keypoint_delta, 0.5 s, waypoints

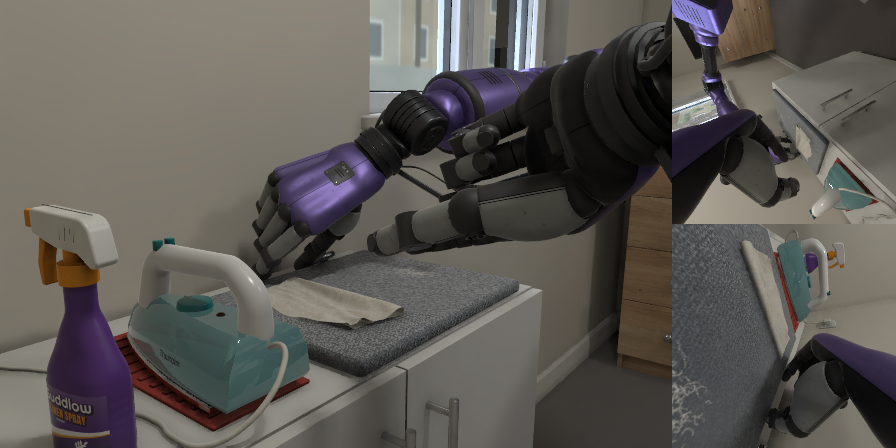R -94 286 1014, -48 78 41, -66 0 -75, 44, tips 26 33 218, 26 130 220, 11 76 130, -18 70 116, -37 68 104. L 71 133 570, -83 38 41, -50 -20 -84, 23, tips 26 -47 218, 26 -116 219, 11 -77 130, -17 -70 116, -38 -68 104. Camera 1112, 0 20 98, 100 1 0

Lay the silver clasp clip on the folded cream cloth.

R511502490497501496503501503t503501500i500500501m500501500r500500500l500500500 L500500500t500500500i500499500m500500500r500499500l501500499
